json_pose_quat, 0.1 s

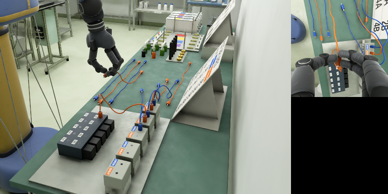R 799 -355 193, 15 10 -98, 97 -19 13, 2, tips 0 -15 159, 15 6 161, -15 13 161. Camera 1175 -1233 622, -21 84 -49, 97 26 2
{"arm": {"position": [0.799, -0.355, 0.193], "rotation": [0.010, 0.766, 0.637, 0.092], "gripper": 0.002, "thumb": [0.000, -0.015, 0.159], "index": [0.015, 0.006, 0.161], "middle": [-0.015, 0.013, 0.161]}}

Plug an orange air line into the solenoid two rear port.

{"arm": {"position": [0.796, -0.394, 0.203], "rotation": [0.023, 0.801, 0.575, 0.167], "gripper": 0.000, "thumb": [0.000, 0.000, 0.150], "index": [0.015, -0.007, 0.153], "middle": [-0.015, -0.001, 0.154]}}
